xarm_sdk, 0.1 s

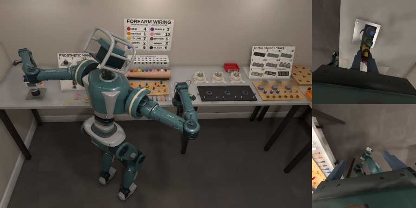R 290 -344 1022, 0 0 -100, -71 -70 0, 110. L -64 723 979, 0 0 -100, 76 65 0, 17. Base. Camera -681 -781 2120, 60 38 -71, 58 -81 6
right.set_servo_cartesian([289.9, -343.6, 1022.2, 180.0, -0.1, -45.4])
right.set_gripper_position(850)
left.set_servo_cartesian([-64.2, 723.2, 979.1, -179.8, 0.1, 130.9])
left.set_gripper_position(132)
base.move(0.0, 0.0, 0.0)

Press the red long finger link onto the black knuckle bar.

right.set_servo_cartesian([289.9, -343.4, 1022.5, 179.9, -0.1, -45.4])
left.set_servo_cartesian([-63.3, 723.0, 979.1, -179.8, 0.1, 130.9])
left.set_gripper_position(1)
base.move(-0.1, 0.2, 0.0)
